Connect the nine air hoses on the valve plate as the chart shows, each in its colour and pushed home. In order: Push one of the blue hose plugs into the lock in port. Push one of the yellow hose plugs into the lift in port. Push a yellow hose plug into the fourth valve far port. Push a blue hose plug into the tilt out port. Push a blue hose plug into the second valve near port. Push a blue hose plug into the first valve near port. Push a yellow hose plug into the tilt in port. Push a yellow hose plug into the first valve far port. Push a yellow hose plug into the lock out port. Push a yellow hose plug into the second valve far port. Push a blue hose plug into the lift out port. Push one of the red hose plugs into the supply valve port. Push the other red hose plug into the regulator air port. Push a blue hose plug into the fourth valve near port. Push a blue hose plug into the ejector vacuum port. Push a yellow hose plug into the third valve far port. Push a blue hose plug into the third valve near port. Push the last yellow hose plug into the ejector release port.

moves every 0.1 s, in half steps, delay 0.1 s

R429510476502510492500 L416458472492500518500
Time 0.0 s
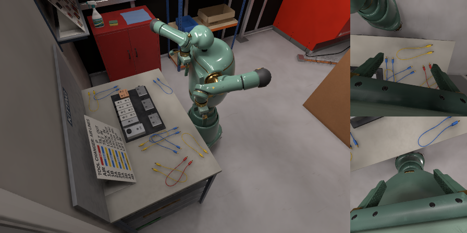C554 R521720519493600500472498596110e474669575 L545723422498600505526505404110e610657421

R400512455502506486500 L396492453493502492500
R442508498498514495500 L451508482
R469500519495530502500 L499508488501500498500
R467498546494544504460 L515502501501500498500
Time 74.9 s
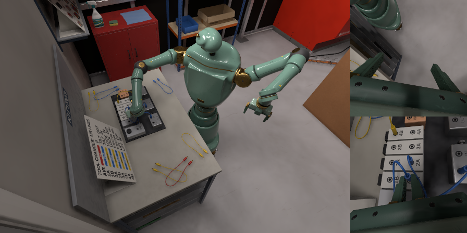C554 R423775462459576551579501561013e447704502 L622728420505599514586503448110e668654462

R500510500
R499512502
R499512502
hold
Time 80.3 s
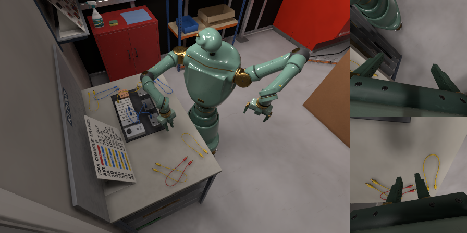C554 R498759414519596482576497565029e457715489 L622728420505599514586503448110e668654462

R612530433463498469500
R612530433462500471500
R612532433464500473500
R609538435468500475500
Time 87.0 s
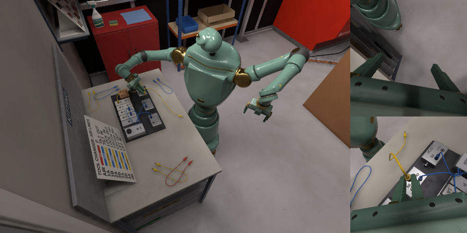C554 R445759492562574476467497406013e442730570 L622728420505599513586503448110e668654462

R487574503
R498554501504502499500
R500536500502502501500
R500518500
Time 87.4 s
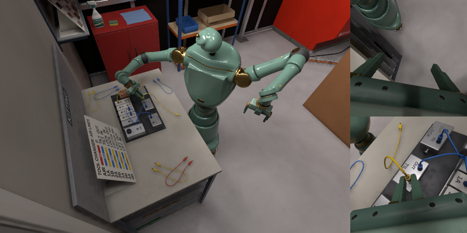C554 R444771493562575477464501407013e443734569 L622728420505599514586503448110e668654462

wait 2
R500498500
hold
R500500500
R502508501e505512497
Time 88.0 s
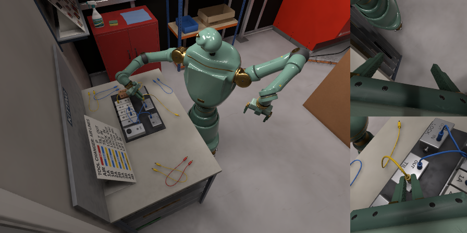C554 R443772493562575476463501407013e443735570 L622728420505599514586503448110e668654462

R504518501501500498500
R502518501
R500512500
R500510500
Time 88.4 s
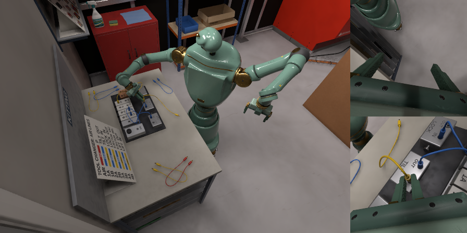C554 R444775493563574477463502407013e444737569 L622728420505599514586503448110e668653461

R502512501
R500508500
R500504500
hold
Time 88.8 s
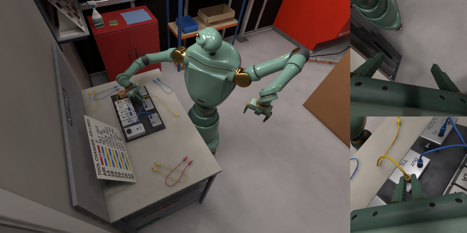C554 R444777493563574476463501407013e444738569 L622728420505599514586503448110e668653462

hold
R500510500
R500518500
R500522500
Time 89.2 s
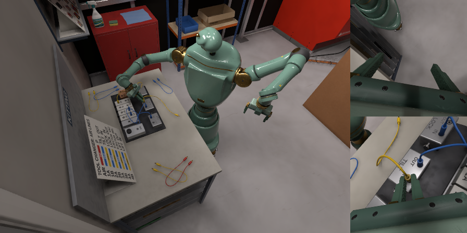C554 R444778493563574476464501407013e444738569 L622728420505599513586503448110e668653461

R500524500
hold
hold
R500510500
R500504500
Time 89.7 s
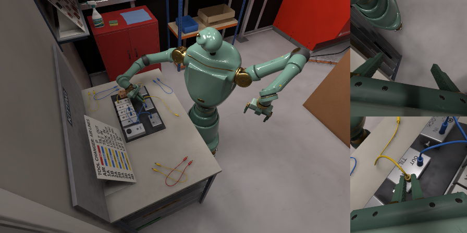C554 R444779493563574476463501407013e444739569 L623728420505599513586503448110e668653461

R500502500
hold
hold
R500500500
R500496500500500500514
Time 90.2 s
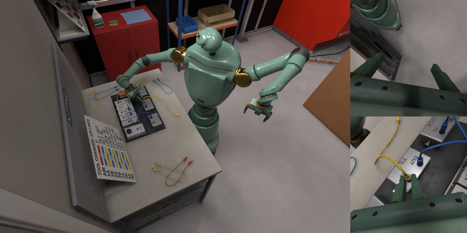C554 R444779493563574477463501407013e444739569 L622728420505599514586503448110e668653462

hold
hold
hold
hold
hold
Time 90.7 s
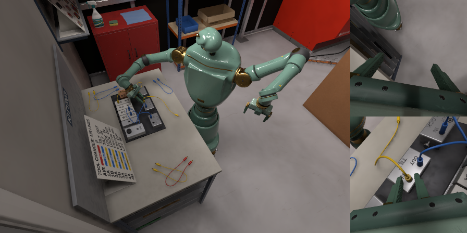C554 R444779493563574477463501407027e444738569 L622728420505599514586503448110e668653462

R488484505
R476464510
R467434516498500501500
R469412514495496503505
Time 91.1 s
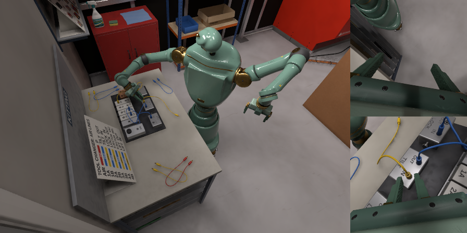C554 R439772494563574476463501407027e443734569 L622728420505599514586503448110e668653462

R490400506481482507500
R518406495466464511497
R541428486456454515500e498488506
R555450482454452516500e501504502
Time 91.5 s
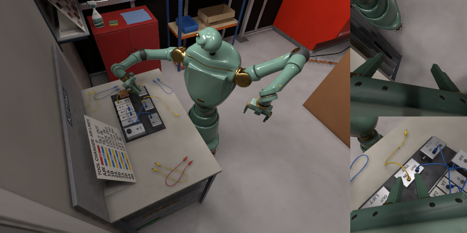C554 R441753493562574474485479403028e441726570 L622728420505599514586503448110e668653462

R564474478454450516500e505516504
R565490476452450518500e506522502
R565504476452452518500e508530500
R560512477451452520500e511534499
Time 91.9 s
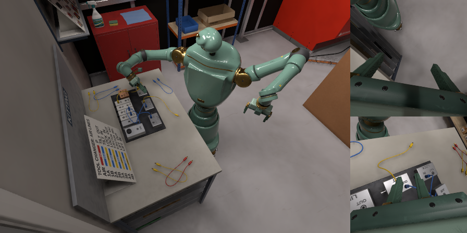C554 R453750489562573472518451415028e441729570 L622728420505599514586503448110e668654462

R558516479451452520500e511534497
R557520480451452520500e512536495
R557522480453454520500
R556522478452454522500
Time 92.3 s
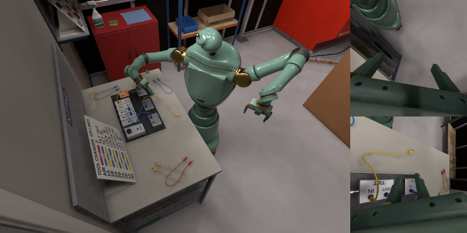C554 R467754484563571468555430454028e444737570 L622728420505599514586503448110e668654462

R553522479452454522500
R555522480452454522500
R555522480452454522500
R555524480452454524500
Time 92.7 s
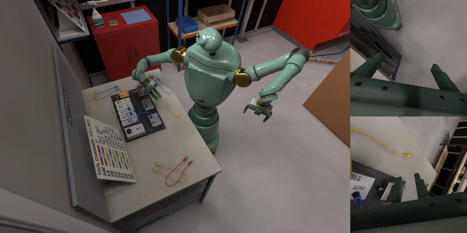C554 R478759480563569465574433501028e446743568 L622728420505599514586503448110e668653462

R556524478452454524500
R558526479451454526500e514534485
R558528479451456526500e517536484
R558530479452456524500
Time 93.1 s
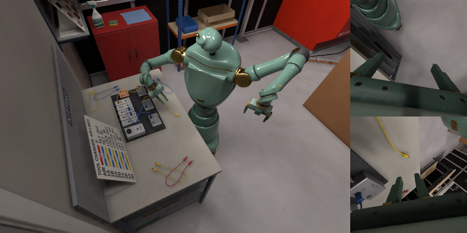C554 R489764476563568462577452542028e448748565 L622728420505599514586503448110e668653462

R560536477453456527500
R560542477453458527500
R558552479458462524500
R550558483468470520500
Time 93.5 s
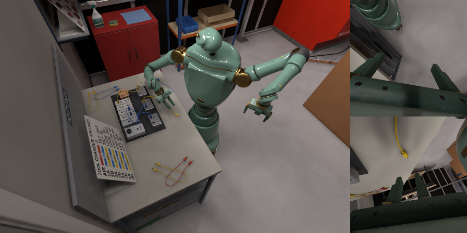C554 R503773471563566459562490578028e452756561 L622728420505599513586503448110e668654462

R532552488480484511500
R516542494
R504524499500500500500
hold
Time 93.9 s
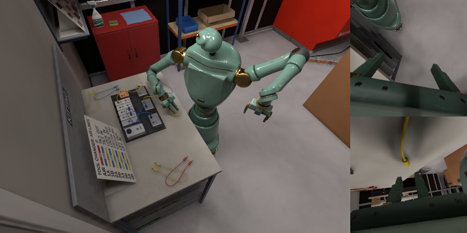C554 R508782469563565457556500583028e456760561 L622728420505599514586503448110e668654462

hold
hold
hold
R499516502500494500500
R499534504500488500500
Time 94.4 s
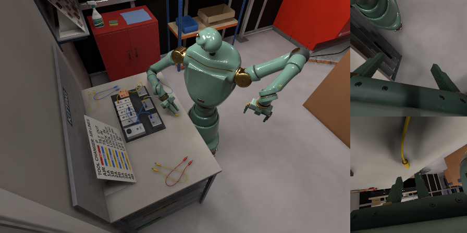C554 R508782469563565458556500583028e456760561 L622728420505599514586503448110e668654462

R497540503
R499534502
R499524502
R500514500
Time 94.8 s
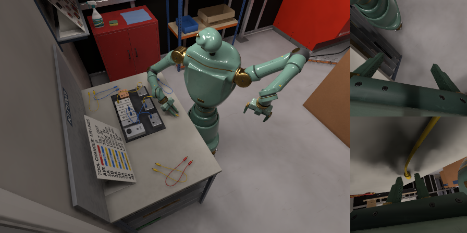C554 R508790469565565461552500586028e457761561 L622728420505599514586503448110e668654462

R500506500
hold
hold
R500500500499500502472
hold
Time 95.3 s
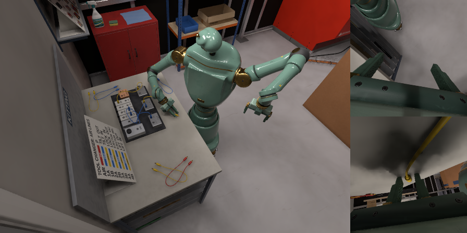C554 R508791469565565461552500586028e457761561 L622728420505599514586503448110e668654462

hold
hold
hold
hold
R500480500e501500498
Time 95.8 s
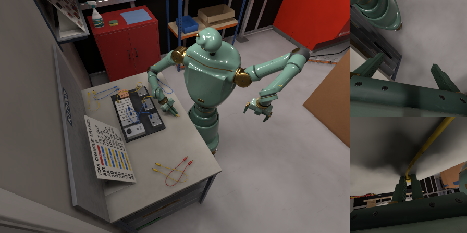C554 R508791469564566461552500586013e457761561 L622728420505599514586503448110e668654462

R501452502e492494492
R501418502505500504500e474480472
R500392500512500508500e459466447
R492378500519500514500e451452420
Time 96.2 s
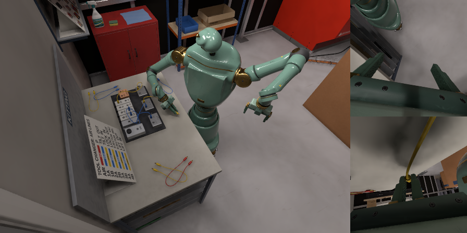C554 R508782470564567462552500585013e455760559 L622728420505599514586503448110e668654462

R484378500524500519500e448440401
R468382497527502522500
R450390494530504525500
R425406492532504527500
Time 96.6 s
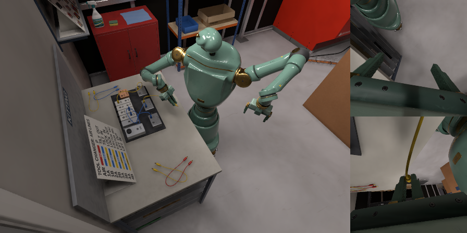C554 R504757469554580473553493584013e444747540 L622728420505599514586503448110e668654462

R406424489533504530500
R390446486533506530500
R380466484535506532500
R376480485534506536500
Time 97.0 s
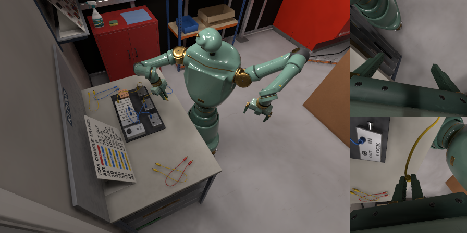C554 R485742466535593492558485580013e437724528 L622728420505599513586503448110e668654462

R374488482533506538500
R374492482531506540500e510396472
R372492482531506540500e520394466
R370494483528506541500e527402462
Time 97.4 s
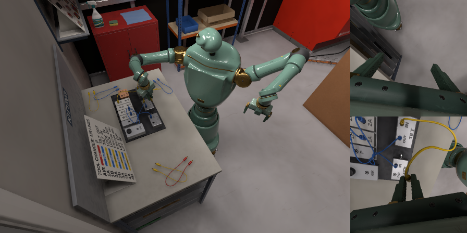C554 R456739462507598517567483572013e438698522 L622728420505599514586503448110e668654462

R368498482526506540500e534424451 Le500498500
R370510483526506540500
R374526482524504540500
R388554484522502539500
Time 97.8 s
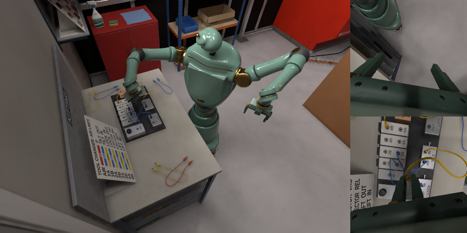C554 R429740459483592536574488566013e445688510 L622728420505599513586503448110e668653462

R404580488521502537500
R430598491518502532500
R456602494513500527500
R476594498507498519500
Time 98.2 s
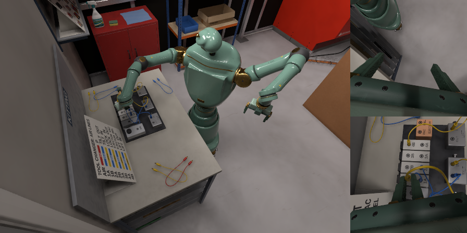C554 R413753457466581548578495563013e449697500 L622728420505599513586503448110e668653462

R488578499504498509500
R496556501
R500536500
R500518500
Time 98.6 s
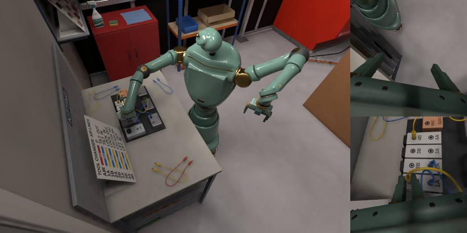C554 R409770456459575551577499563013e451709495 L622728419505599514586503448110e668653462

hold
hold
hold
R499506502501500502500
R498514501503500503500
